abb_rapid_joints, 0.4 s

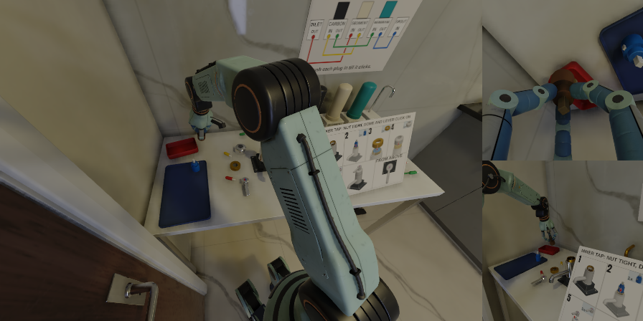R joints 0 28 76 0 44 -97, 647 5 154, 37 0 -93, -11 99 -4, 16, tips 0 -16 146, 15 9 146, -14 8 146. Torso joints 205. Base. Camera 44 169 632, 57 -35 -74, -52 -85 0
MoveAbsJ [-0.4,28.1,76.5,0.1,43.7,-96.5], vmax, fine, tool0;
g_MoveTo 16.5;
Set_thumb [0.0,-15.5,145.5];
Set_index [14.6,8.9,145.9];
Set_middle [-13.7,8.5,145.8];
Set_torso [205.0];
Set_base [0.0,0.0,0.0];

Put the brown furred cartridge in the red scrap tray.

MoveAbsJ [-6.4,43.0,54.6,-1.2,50.5,-91.8], vmax, fine, tool0;
g_MoveTo 27.5;
Set_thumb [0.0,13.9,125.6];
Set_index [-21.4,-13.6,112.4];
Set_middle [22.1,-12.6,113.4];
Set_base [0.0,-0.1,0.0];
